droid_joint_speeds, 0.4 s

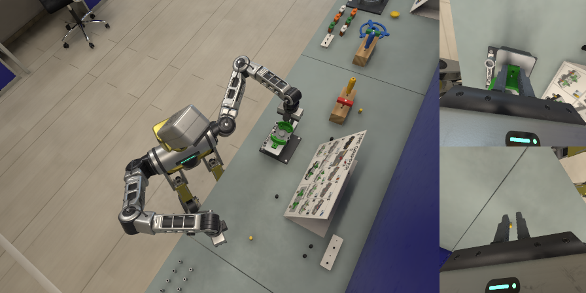R joints 120 14 -101 76 -61 94 156, 463 -31 177, 0 0 -100, -100 9 0, 16. L joints 64 139 -60 120 -67 91 106, 138 519 119, 0 0 -100, 86 50 0, 23. Torso joints 302. Base. Camera 720 13 1316, -47 11 -88, 45 88 -13

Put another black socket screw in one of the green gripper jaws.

[0.00, 0.00, 0.00, 0.00, 0.00, 0.00, 0.00, 0.86, -0.01, 0.00, 0.05, -0.02, 0.03, 0.03, 0.00, 0.66, 0.000, 0.000, 0.000, 0.000]
